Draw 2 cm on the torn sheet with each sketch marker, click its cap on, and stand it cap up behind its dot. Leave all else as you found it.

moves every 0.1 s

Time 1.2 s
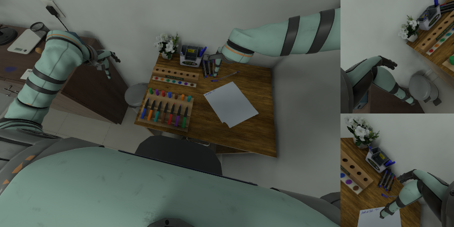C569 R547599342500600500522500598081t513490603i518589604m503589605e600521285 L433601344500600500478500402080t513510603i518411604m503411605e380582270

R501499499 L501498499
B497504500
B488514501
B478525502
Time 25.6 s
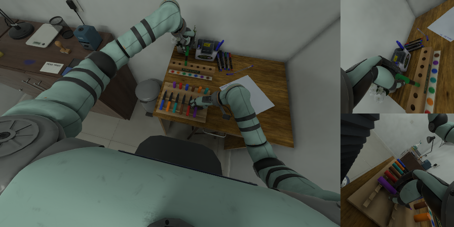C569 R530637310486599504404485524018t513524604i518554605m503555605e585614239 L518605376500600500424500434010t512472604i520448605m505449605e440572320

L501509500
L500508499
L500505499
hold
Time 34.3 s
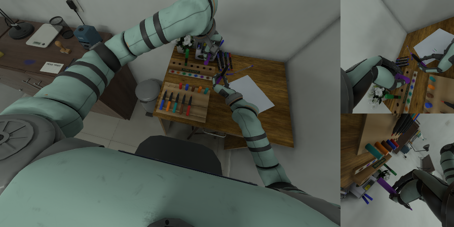C569 R556610337525508597403497525010t512527604i518550605m503550605e591614220 L534584342499600499424499435010t513472604i520449605m505450605e450565322

R498499500505499497500 L543486493i499504499
L539492493t500491497m500506498
L528496495t500489497i499505499
L517498497t500489496m500507497
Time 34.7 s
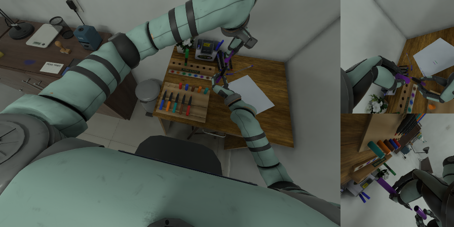C569 R556610337524501597403499524010t512527604i518550605m503550605e592613221 L553579339499600499424499435009t513472604i520449605m505450605e466559320

L507498499i499505498
L501499499
hold
hold
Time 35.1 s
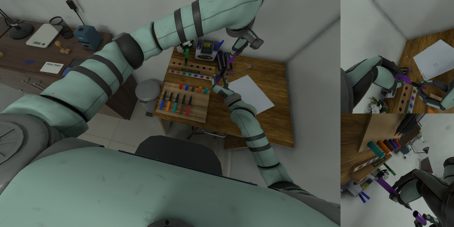C569 R556610337524501597403499524010t512527604i518550605m503550605e592613221 L556579339500600500424499435009t513472604i520449605m506450605e468559320

hold
hold
L498498500
L497498500
hold
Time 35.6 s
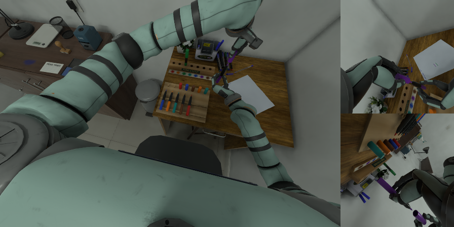C569 R556610337524501597403499524010t512527604i518550605m503550605e592613221 L556579339500600500424500435009t513472604i520449605m506450605e468559320

hold
hold
L499501498502500500500
L499504498504500500500
L499509498504500500500
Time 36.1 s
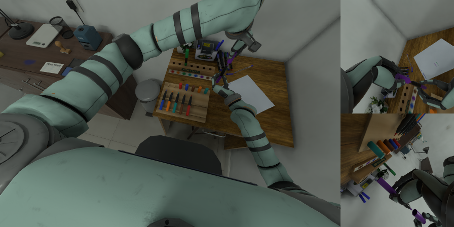C569 R556610337524501597403499524010t512527604i518550605m503550605e592613221 L556580339500600502424501435009t513472604i520449605m506450605e468560320

L499512498503500500500
L499511499
L499508499
L499504499
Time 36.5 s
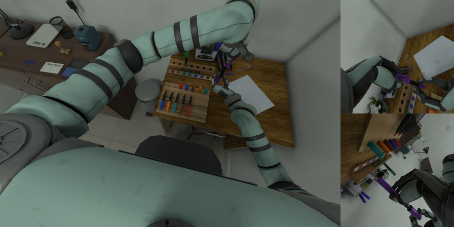C569 R556610337524501597403499524010t512527604i518550605m503550605e592613221 L556586339500600505424503435009t513472604i520449605m506450605e467563319

hold
hold
hold
Rt502512496i500493497 L498502499t501488496m499508496
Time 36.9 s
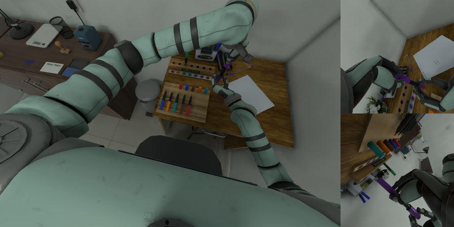C569 R556610337524501597403499524010t512527604i518550605m503550605e592613221 L556586339500600505424503435009t513472604i520449605m506450605e467564319

L498506499t501487496
Ri500492497 L499509499
L499510499
L499508500
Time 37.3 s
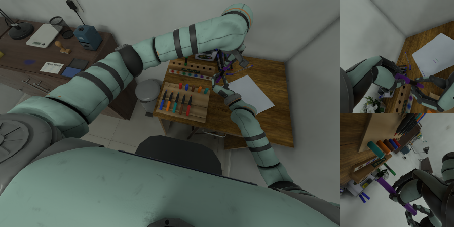C569 R556610337524501597403499524010t513528604i518550605m503550605e592613221 L556591339500600505424503435009t513471604i520449605m505450605e466566318

L499506499
hold
L498500499
L498497500
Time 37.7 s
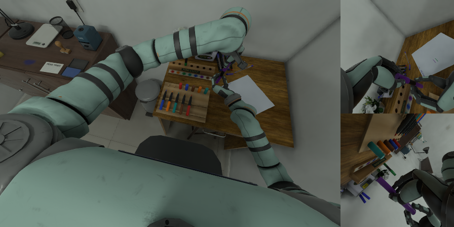C569 R556610337524501597403499524010t514528604i518550605m503550605e592613221 L556592339500600505424503435009t513471604i520449605m505450605e466567318

L499495499
L499496499
hold
hold
Rt500506499i499496499m500498500 Lt500490497i499504499m500507497
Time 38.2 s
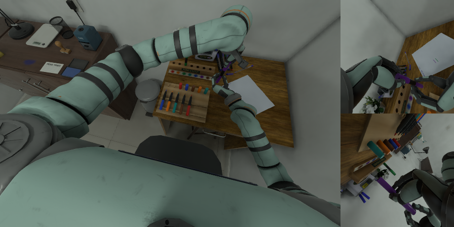C569 R556610337524501597403499524010t513528604i518550605m503550605e592613221 L556591339500600505424503435009t513471604i520449605m505450605e466566318

Rt501500500i500499500m500499500 Lt500492498i499503500m500506498
R498499498t500499500i500501500m500501500 Lt500493499i499502500m500505498
Rt500499500i500502500m500502500 Lt500494499
R499498498t500498500i500503500m500503500 Lt500495498m499504498
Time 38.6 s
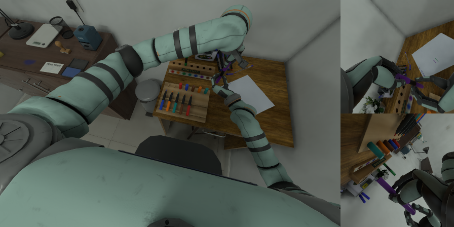C569 R555610337524501597403499524013t513526604i518552605m503552605e592613220 L556591339500600505424503435010t513472605i520449605m506450605e466566318

R499498498t500498500i500503500m500503500
R499498497t500497500i500505500m500505500 Li500501499m500503498
R497498495t500497500 L498498500t499495499m500503499
R494499490498500500500t500497500 L496498503
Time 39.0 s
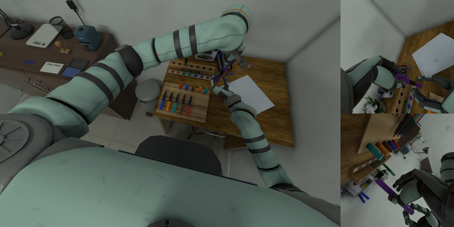C569 R555610335524502597403499524021t513523604i518556605m503557605e591613219 L556591339500600505424503435010t513473604i520449605m505450605e466566318

R491500485494499501500 L492499508m500503499
R485501483489499504500e482508490 L486501515501500499500t500496499
R479503483483499506500e473511493 L480502522502500498500
R475504485477498507500i500501500e471510503 L476503529502500497500
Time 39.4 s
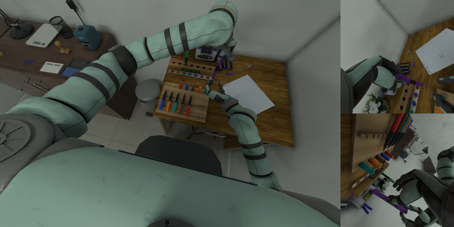C569 R549612329522519596403498523023t513521604i518557605m503557605e583616214 L550592346501600506424505435010t513473605i520449605m505450605e460567320

R472505487472497509500e474508515 L473504532503500496500m500503499
R470506489469497510500e478506525 L475505529505500495500
R469507490468497510500e486503533 L479506524506499493500
R470507490468497510500e502497540 L483507517507499491500
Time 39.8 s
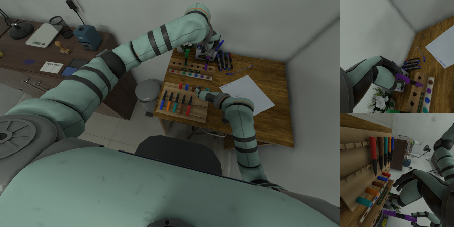C569 R536617323512561578402493520024t513521604i518558605m503557605e574619223 L541595359509599513426515435010t513473605i520449605m506450605e450571320

R471508491467497510500e506494542 L487508511508500490500
R470508491467497510500 L491507507508500490500
R470509491468497510500e503491540 L493507505507500492500
R472510492470497510500e509488537 L495505503505500494500
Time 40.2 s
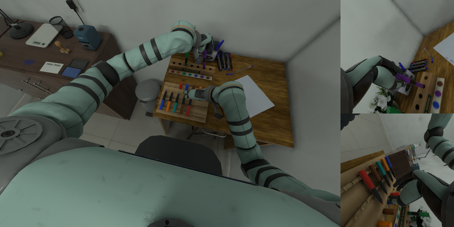C569 R521623317496593536403488521024t513521604i518558605m503557605e575617240 L537599364523594524429534438010t513473605i520449605m506450605e441579316

R475512493472498509500 L497503501504500496500
R481512494478499507500 L498501500502500498500
R486510495484499506500 L499499499
R491508497490499504500
